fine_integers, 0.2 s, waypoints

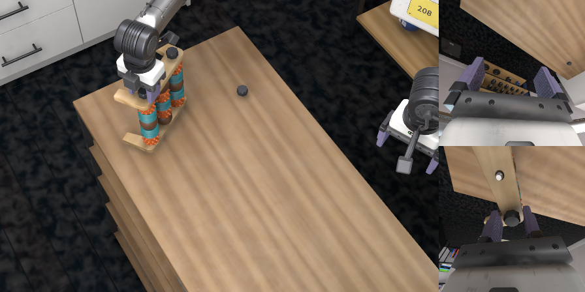R 603 -495 223, 0 0 -100, -9 100 0, 41. L 508 89 385, 0 0 -100, 0 -100 0, 94. Camera 1292 206 1516, -44 -31 -85, -58 81 0
60316,-49525,22281,1437,-31380,-8,4064,50808,8881,38495,-31415,-3,3,9400

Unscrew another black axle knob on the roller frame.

60295,-49510,21894,-9711,-29877,-7,4164,50812,8962,38505,-31415,-4,2,9400
